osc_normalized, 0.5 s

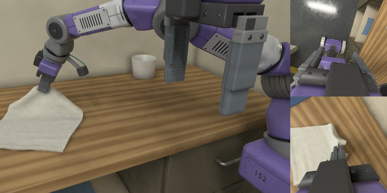R 549 -623 101, 28 -45 -85, -47 -83 29, 5. L 426 -58 286, 0 0 -100, 0 -100 0, 94. Camera 614 151 387, -44 -81 -40, -88 47 3

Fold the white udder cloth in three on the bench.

[-0.307, -0.058, -0.067, 0.198, -0.094, -0.209, 0.88, 0.000, 0.000, 0.000, 0.000, 0.000, 0.000, -1.00]
